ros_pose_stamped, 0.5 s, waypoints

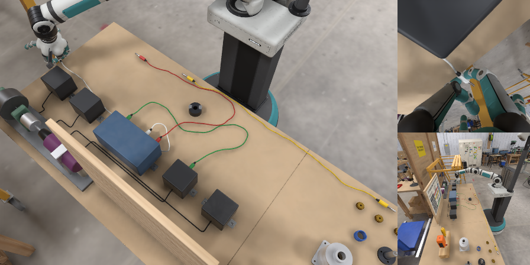R 670 -480 31, -4 -28 -96, -14 -95 28, 158, tips 0 28 98, 13 -4 145, 69 96 129, -69 95 130, -13 -3 145. Base. Camera 1000 504 1008, -38 -29 -88, -63 78 1
pose: {position: {x: 0.6703, y: -0.4800, z: 0.0308}, orientation: {x: 0.987, y: -0.073, z: -0.011, w: 0.141}}
gripper: {position: 0.1581}
thumb: {thumb_x: 0.0000, thumb_y: 0.0277, thumb_z: 0.0981}
index: {index_x: 0.0125, index_y: -0.0036, index_z: 0.1454}
middle: {middle_x: 0.0693, middle_y: 0.0955, middle_z: 0.1291}
ring: {ring_x: -0.0688, ring_y: 0.0949, ring_z: 0.1296}
little: {little_x: -0.0125, little_y: -0.0033, little_z: 0.1454}
base: {forward: 0.0000, left: 0.0000, turn_left: 0.000}

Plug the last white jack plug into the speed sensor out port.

pose: {position: {x: 0.6600, y: -0.4669, z: 0.0632}, orientation: {x: 0.987, y: -0.073, z: -0.012, w: 0.141}}
thumb: {thumb_x: 0.0000, thumb_y: 0.0278, thumb_z: 0.0980}
index: {index_x: 0.0060, index_y: -0.0031, index_z: 0.1419}
middle: {middle_x: 0.0687, middle_y: 0.0948, middle_z: 0.1297}
ring: {ring_x: -0.0689, ring_y: 0.0941, ring_z: 0.1294}
little: {little_x: -0.0062, little_y: -0.0033, little_z: 0.1423}
base: {forward: 0.0000, left: -0.0002, turn_left: 0.000}
